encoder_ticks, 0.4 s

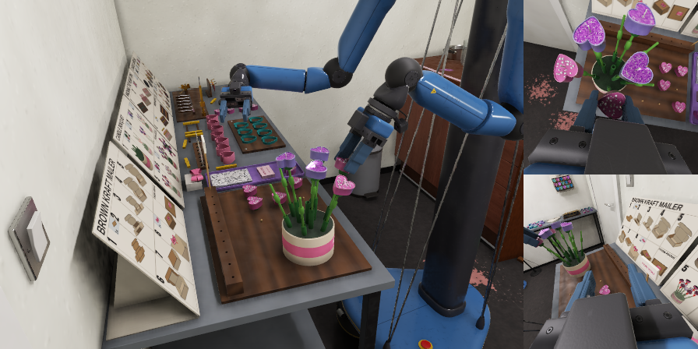R joints 27 18 79 73 -93 -83, 593 -235 260, 42 86 -29, 90 -44 0, 57. L joints -14 -12 134 -3 -88 6, 444 140 239, 55 -7 -83, -12 -99 1, 42. Torso joints 839. Base. Camera 899 829 660, -30 -83 -48, -93 37 -6
2352,2258,2948,2882,993,1106,57,1891,1908,3570,2008,1047,2117,42,839,0,0,2048

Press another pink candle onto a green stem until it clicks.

2351,2258,2947,2882,994,1106,57,1888,1908,3560,2003,1057,2118,32,839,0,0,2048
